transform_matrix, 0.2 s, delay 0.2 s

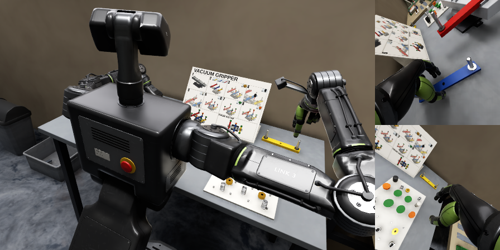R 337 -419 265, 0 0 -100, 100 0 0, 45, tips 15 17 124, 24 77 126, 6 77 126, -10 40 66, -22 39 59. L 550 281 32, 0 0 -100, -1 100 0, 45, tips 15 -17 125, 24 -77 125, 7 -77 125, -10 -40 66, -21 -39 60. Base. Camera -411 -358 660, 77 35 -53, 44 -89 6
right matrix: 0.001 1.000 0.003 0.337 1.000 -0.001 0.000 -0.419 0.000 0.003 -1.000 0.265; gripper: 0.045; thumb: 0.015 0.017 0.124; index: 0.024 0.077 0.126; middle: 0.006 0.077 0.126; ring: -0.010 0.040 0.066; little: -0.022 0.039 0.059
left matrix: -1.000 -0.010 -0.005 0.550 -0.010 1.000 0.002 0.281 0.005 0.002 -1.000 0.032; gripper: 0.045; thumb: 0.015 -0.017 0.125; index: 0.024 -0.077 0.125; middle: 0.007 -0.077 0.125; ring: -0.010 -0.040 0.066; little: -0.021 -0.039 0.060
base: 0.000 0.000 0.000

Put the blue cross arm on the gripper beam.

right little: -0.021 0.039 0.059
left matrix: -1.000 -0.002 -0.004 0.548 -0.002 1.000 0.001 0.280 0.004 0.001 -1.000 0.008; middle: 0.007 -0.076 0.125
